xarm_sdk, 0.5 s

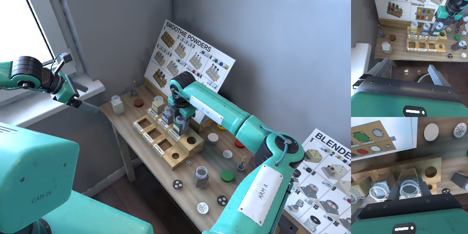R 627 -38 915, 0 0 -100, -49 -87 0, 46. L 490 261 1066, 50 -37 -79, -60 -80 0, 110. Base. Camera 65 -219 1624, 62 22 -75, 36 -93 2
right.set_servo_cartesian([627.2, -38.1, 915.1, 179.9, 0.0, -29.4])
right.set_gripper_position(353)
left.set_servo_cartesian([490.4, 261.3, 1066.3, 179.8, -38.2, -36.5])
left.set_gripper_position(850)
base.move(0.0, 0.0, 0.0)

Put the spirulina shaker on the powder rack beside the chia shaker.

right.set_servo_cartesian([627.2, -37.5, 904.7, 180.1, 0.0, -29.5])
right.set_gripper_position(307)
left.set_servo_cartesian([490.2, 261.5, 1066.5, 179.9, -38.2, -36.5])
